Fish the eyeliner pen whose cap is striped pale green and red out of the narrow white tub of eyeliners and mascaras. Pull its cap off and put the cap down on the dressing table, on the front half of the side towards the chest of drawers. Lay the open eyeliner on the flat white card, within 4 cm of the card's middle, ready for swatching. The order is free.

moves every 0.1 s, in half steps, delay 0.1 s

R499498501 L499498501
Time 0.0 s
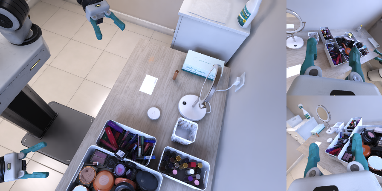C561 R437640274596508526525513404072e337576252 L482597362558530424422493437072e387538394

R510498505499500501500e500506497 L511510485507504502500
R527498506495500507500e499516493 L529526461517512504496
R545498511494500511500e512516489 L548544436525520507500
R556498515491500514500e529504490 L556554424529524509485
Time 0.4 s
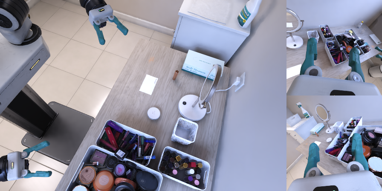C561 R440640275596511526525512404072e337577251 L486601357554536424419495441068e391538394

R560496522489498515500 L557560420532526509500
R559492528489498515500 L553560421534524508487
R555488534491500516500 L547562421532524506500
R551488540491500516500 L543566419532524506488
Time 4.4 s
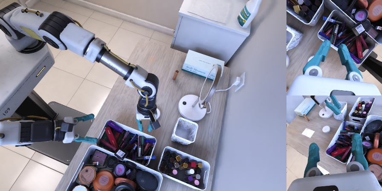C561 R468648300586545522525500403072e374566271 L513664304502591458400501498017e442596359

R499544501e501548499 L499544501e503552500
R499544501e501548499 L499544501e503552500
R499544501e501548499 L499544501e503550500
R499542501e501546499 L497544503e500550500
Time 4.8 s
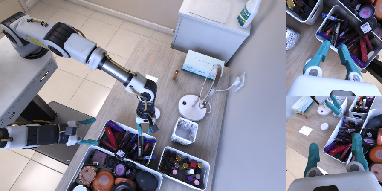C561 R468657300586545522525500403072e374575271 L513673304502591458400501498017e442605359

R499544501e501548499 L497544503e503550500
R499542501e500546500 L497542503e501550501
R497544503e501548499 L499544501e503552500
R499544501e501546499 L499542501e501550499
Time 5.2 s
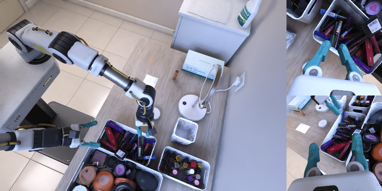C561 R468666300586545522525500403072e373584271 L513682304502591458400501498017e442614359

R499536501e499544501 L499536501e500546500
R499524501e493536504 L497524503e500538500
R497510503 L497510503e500522500
Le500508500
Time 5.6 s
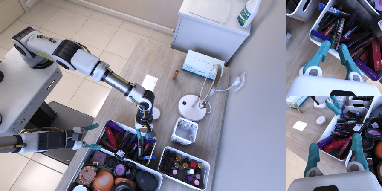C561 R468674300586545522525500403072e372593272 L513690304502591458400501498017e442623359

hold
hold
hold
hold
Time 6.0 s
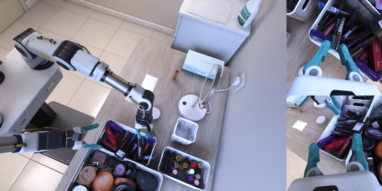C561 R468674301586545522525500403072e372593272 L513689304502591458400501498017e442623359

L492516497507498499503
L486530494514498498500
L486538494517498498500
L489532496516498497500
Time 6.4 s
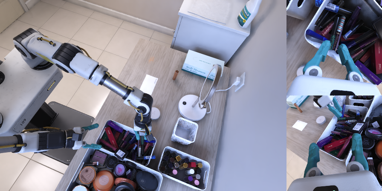C561 R468674301586546522525500403072e372593272 L511693303503593463400502497018e441624357

L494520500
hold
hold
hold
hold
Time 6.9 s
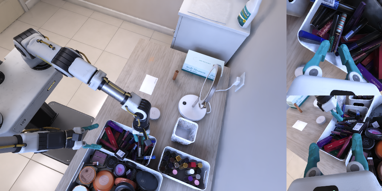C561 R468674301586545522525500403072e372593272 L511697303504595468400503496020e440627355

hold
L499506499
L500514497
L502516496
L500510497
L500502500
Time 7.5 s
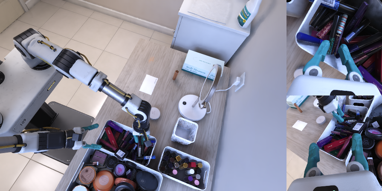C561 R468674301586546522525500403072e372593272 L511699302504595468400503496020e441629354

R499498501 L500496500500500500500
L503494500
L506496500
L508496501
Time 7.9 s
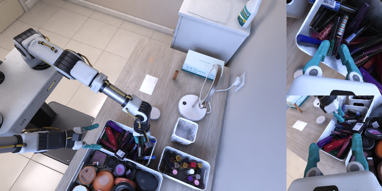C561 R468674301586545522525500403072e372593272 L512699301504595468400503496020e441631354

L506496500e504522496
hold
hold
hold
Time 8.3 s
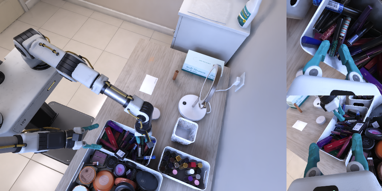C561 R468674301586546522525500403072e372593272 L513699301504595468400503496020e442634354

hold
hold
hold
hold
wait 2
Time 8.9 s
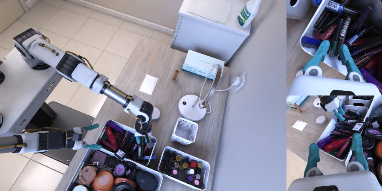C561 R468674301586545522525500403072e372593272 L513699301504595468400503496020e442634354

hold
L501496501
L504496502
L506494500
L506494500
hold
